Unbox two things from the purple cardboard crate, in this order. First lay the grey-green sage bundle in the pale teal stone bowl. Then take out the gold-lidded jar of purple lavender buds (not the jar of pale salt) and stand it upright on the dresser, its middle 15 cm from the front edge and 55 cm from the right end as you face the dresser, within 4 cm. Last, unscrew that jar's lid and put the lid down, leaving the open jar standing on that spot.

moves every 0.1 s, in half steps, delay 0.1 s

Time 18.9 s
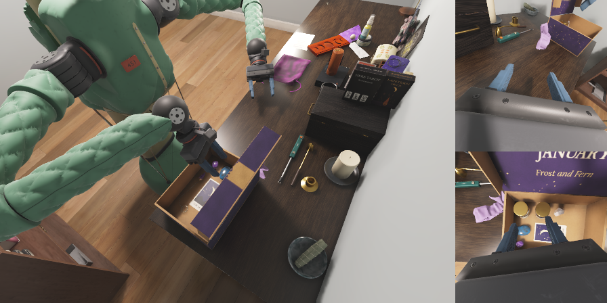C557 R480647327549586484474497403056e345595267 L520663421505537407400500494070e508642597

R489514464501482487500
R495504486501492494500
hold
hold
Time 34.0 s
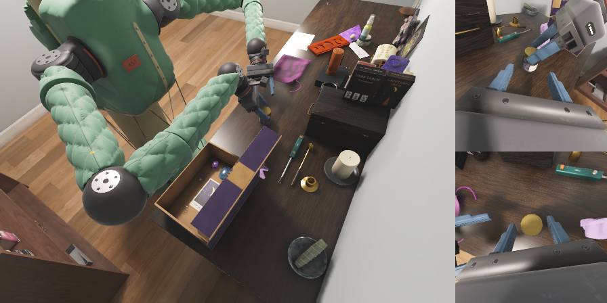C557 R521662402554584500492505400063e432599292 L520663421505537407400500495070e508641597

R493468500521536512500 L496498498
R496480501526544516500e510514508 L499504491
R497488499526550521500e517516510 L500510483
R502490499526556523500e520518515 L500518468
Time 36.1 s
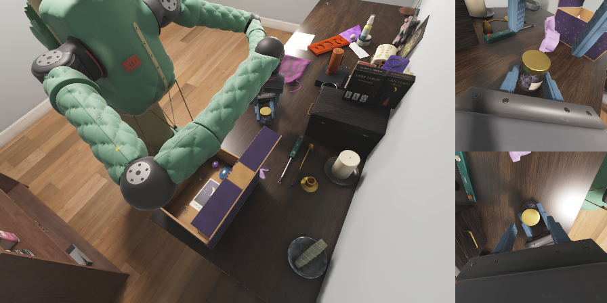C557 R521657402500600500402500521063e444607302 L521675400505537407400500495047e514668575

hold
hold
R496496498
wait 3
R497508499
R498518501
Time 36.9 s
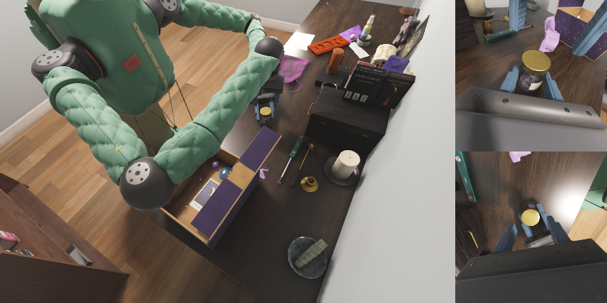C557 R521658402500600500402500521063e444607302 L521675400505537407400500495047e514668575

R498532501e505518507
R499540503e506522505 Le504496495
R498536501
R498528501
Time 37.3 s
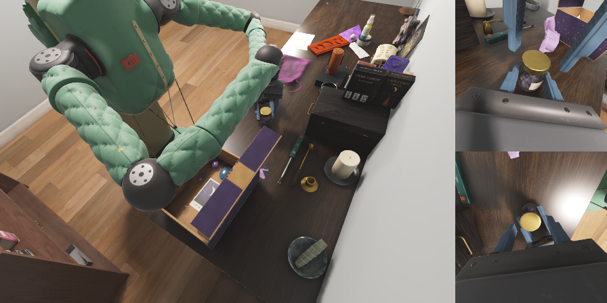C557 R521666402500600500402500521063e444611302 L521675399505537407400500495047e514668575

R500506500
hold
hold
R499496498500500500473
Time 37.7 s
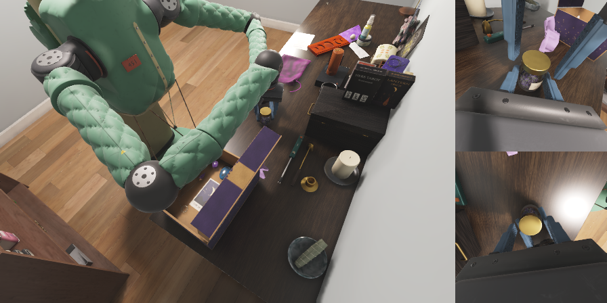C557 R521667402500600500402500521063e444611302 L521675399505537407400500495047e514668575

hold
hold
hold
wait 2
R497496499500480500490
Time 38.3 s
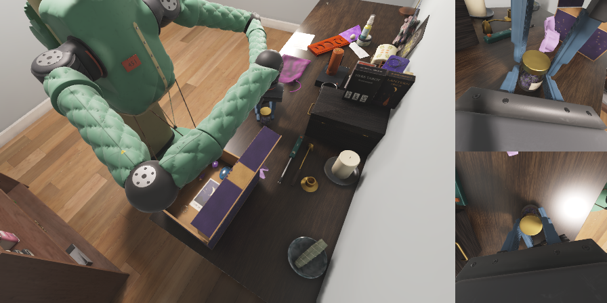C557 R521667402500600500402500521043e444611302 L521675399505537407400500495047e514668575

R497496499500460500500
R496496501500438500500
R496496501500418500500
R496496501500402500500
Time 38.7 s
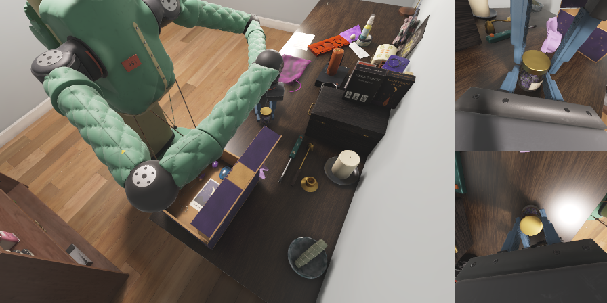C557 R522667402500600500400500491042e445611302 L522675400508537407400500492047e513669575

R496496501500392500500
R496496501500394500500
R497496499502394499500 L496498498502500499500
R497496499503396501500e501496502
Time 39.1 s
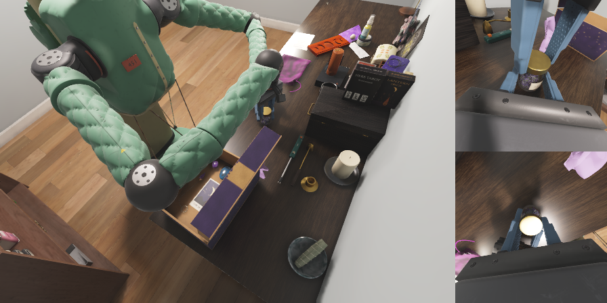C557 R521667402500600500443500418042e445610302 L522675400505537407400500494047e514668575

R497496499500394500500 Le505500494
R498496501500392500500
R498498501501394502500e506500505
R498496501501396502500
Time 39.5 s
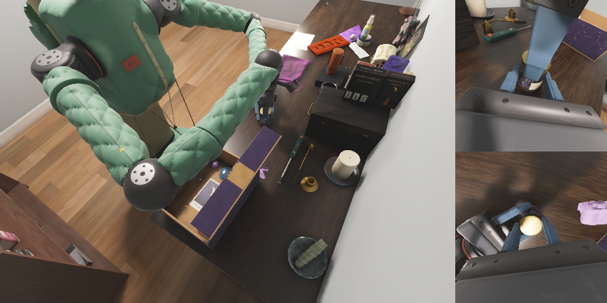C557 R521667402500600499509499400042e445608303 L522675400506537407400500494047e514668575

R496496501502396499500
R496496501502396499500
R498496501501394502500
R498496501501394502500
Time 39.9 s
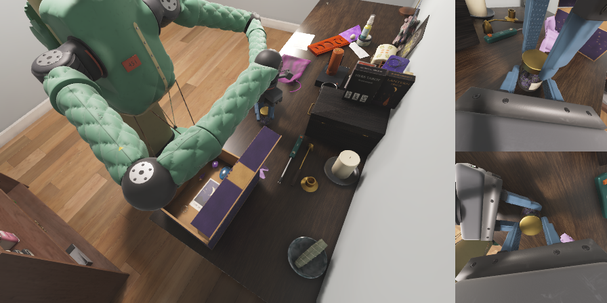C557 R521667402500600499576499435042e445608302 L521675400506537407400500494047e514668576

R498496501500396500500
R497496502500394500500
R497496502501394502500
R498496501501392502500e506496505
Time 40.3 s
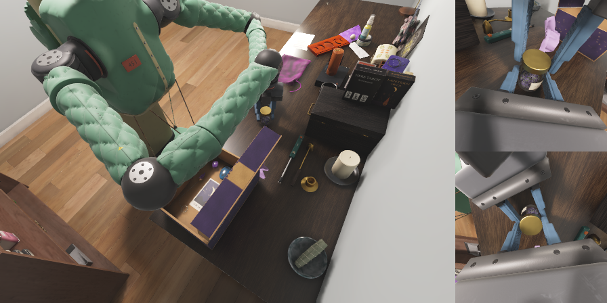C557 R521667402500600499599500517042e445608302 L521675400506537407400500494047e514668576

R498496501500394500500
R498494501500394500500
R497496502500396500500
R496496501502394499500
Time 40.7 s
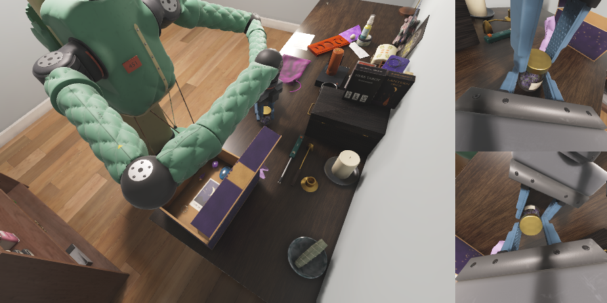C557 R522666402500600499566500575042e445606302 L521675400505537407400500494047e514668575

R496498501503394501500
R497498499501398502500
R498498501500398500500e507496507
R498496501500414500500 L499498498
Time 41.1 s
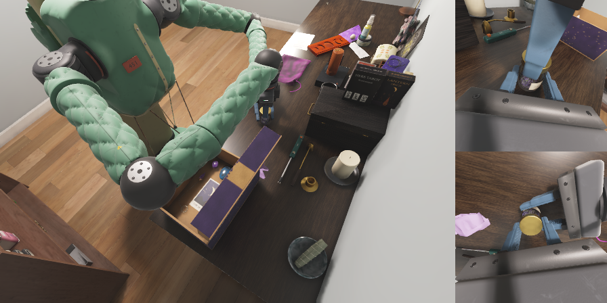C557 R521666402500600500494500600042e444606302 L521675400505537407400500494047e514668575

R497496499500436500500
R497498499500466500500
hold
hold
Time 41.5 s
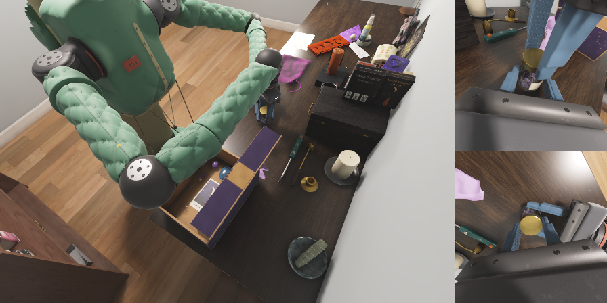C557 R521666402500600500456500590042e445605302 L521675400505537407400500494046e514668575

hold
R497494499
R497490499
R497486499
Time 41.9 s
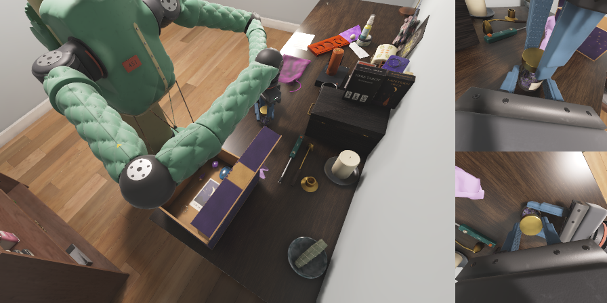C557 R521665402500600500456500590042e445605302 L521675400505537407400500494047e514668575

R497486499
R497488499
L497496499500500500500
hold
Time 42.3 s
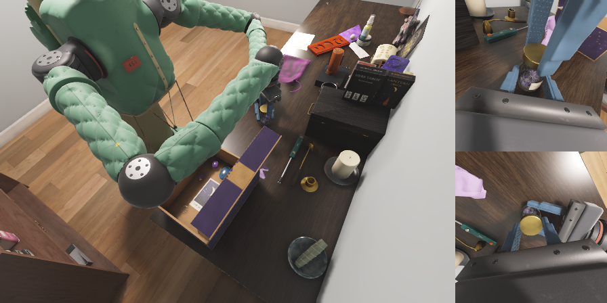C557 R521664402500600500456500590042e445604302 L521675400505537407400500494047e514668575

hold
R493492497
R484486494500504500500
R461484483500510500500
R440486473500514500500
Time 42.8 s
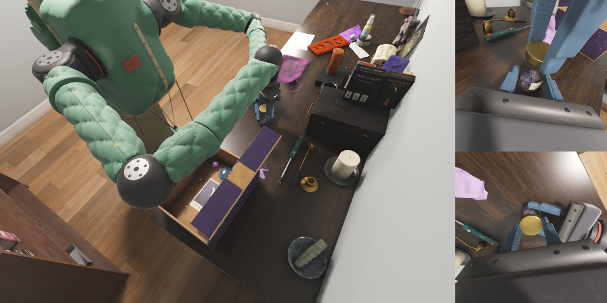C557 R518662400500600500459500591042e442603300 L521675400505537407400500494047e514668575

R426496463500518500500 L496498498
R421508462500518500500
R435528469500514500500
R455546480500508500500
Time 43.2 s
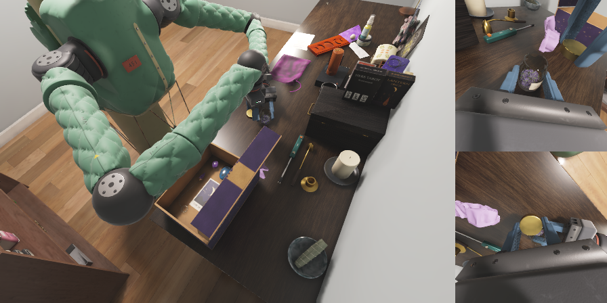C557 R504663394501600500470500595042e430605291 L521675399505537407400500494047e514668575

R472558488
R482558491
R489548495 L498496501
R492538498
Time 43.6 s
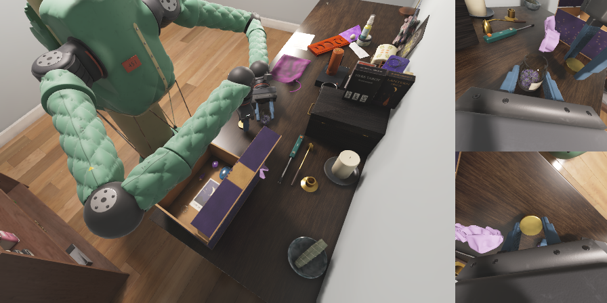C557 R499676391500600500472500596042e427612288 L521675400505538407400500494047e514668575

R496524501500500500500
R497512499 L497498499
R497504499
R497500499
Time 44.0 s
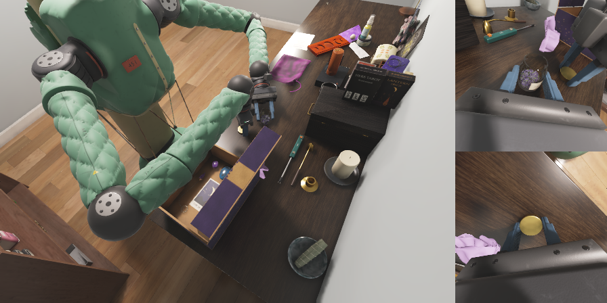C557 R499680391500600500472500596042e426614288 L521675400505537407400500494047e514668575

hold
hold
R498496501500500500518 L497496499500500500523
hold
R497498499
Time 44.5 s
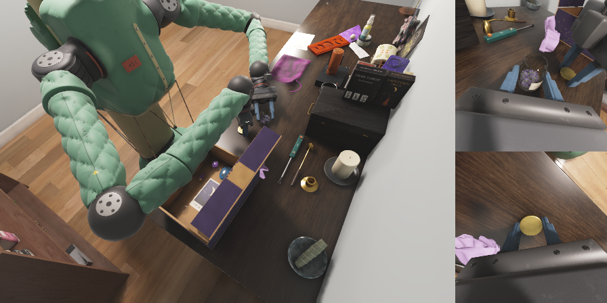C557 R499680391500600500472500596049e427614289 L521675400505537407400500494047e514668575

hold
hold
hold
L497498499
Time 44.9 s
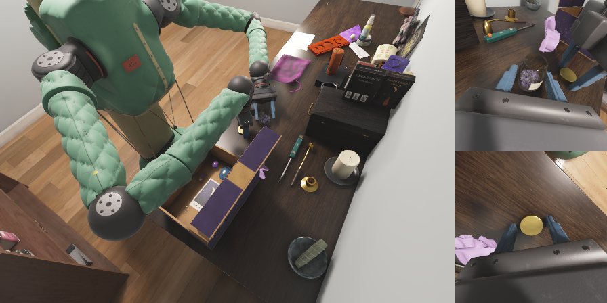C557 R498680391500600500472500596060e427614289 L521675400505537407400500494070e514668575

hold
R499492498 L497496502
R499484498 L497492509
R497468499e504480502 L496488522
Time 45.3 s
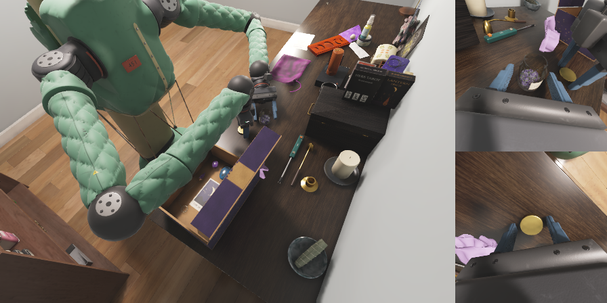C557 R499679391500600500472500596060e427614288 L521675401505537407400500494070e514667576

R494452502 L495482538
R487436502498500497500 L492472552
R475424503494500492500 L492462562
R461418503493500486500 L491452567
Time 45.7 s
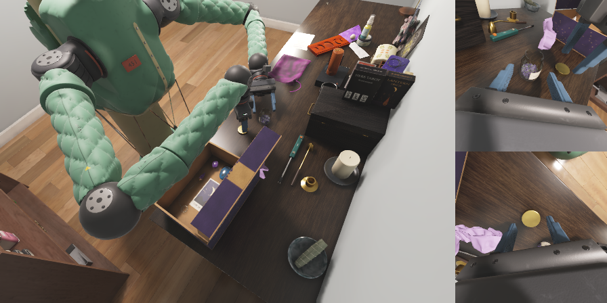C557 R495665392504600497472504596060e426605288 L520669413505537407400500494070e511656587

R449412504490500482500 L487442570
R445414504489500484500 L487438570
R446418506489500484500 L487440565
R456436503491500487500 L488452550
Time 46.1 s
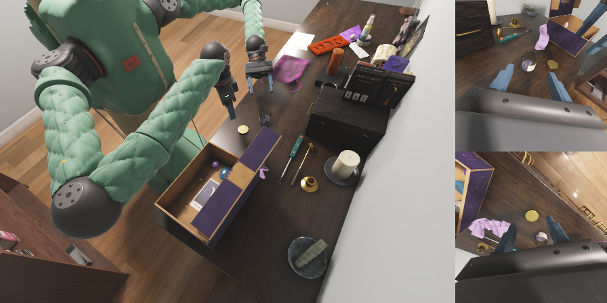C557 R485649393516598490473514595060e421593285 L518658426505537407400500494070e506634602

R470454502493500490500e492466498 L493466532
R483474500497500495500e496478501 L497482517
L497492507
hold
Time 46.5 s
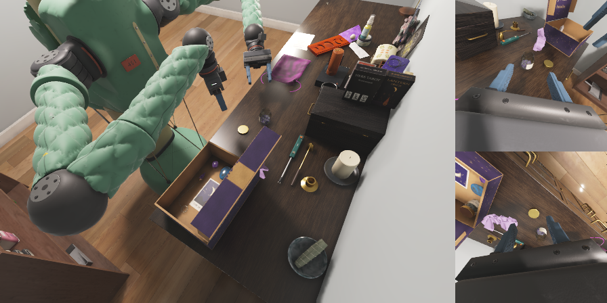C557 R481643393521597487474518595060e419588285 L518653431505537407400500494070e503625607

hold
hold
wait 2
L495498496
hold
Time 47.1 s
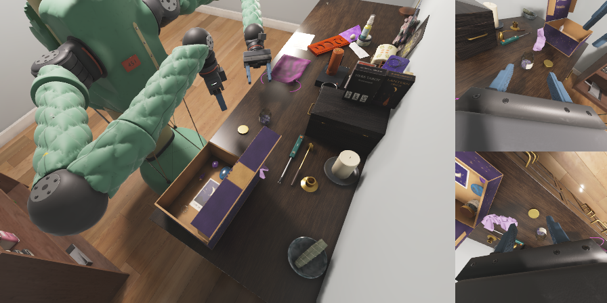C557 R481643393521597487474518595060e419588285 L518653431505537407400500494070e503626607

hold
hold
hold
hold
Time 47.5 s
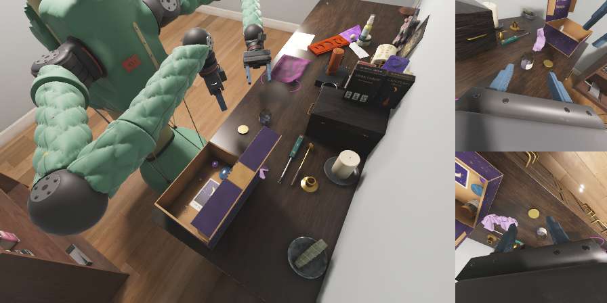C557 R481643393521597487474518595060e419588285 L517653431505537407400500494070e503626607

hold
hold
hold
hold
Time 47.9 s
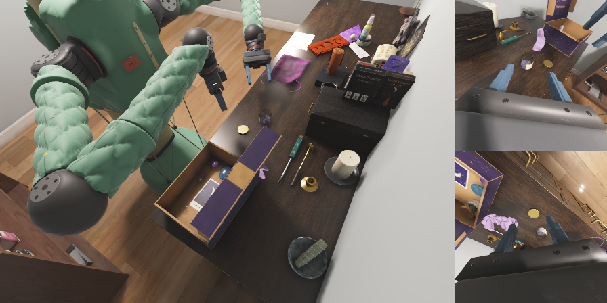C557 R481643393521597487474518595060e419588285 L517653431505537407400500494070e503626607

hold
hold
hold
hold
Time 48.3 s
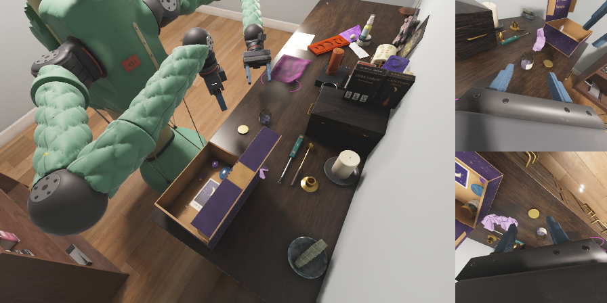C557 R481643393521597487474518595060e419588285 L517653431505537407400500494070e503626607

done
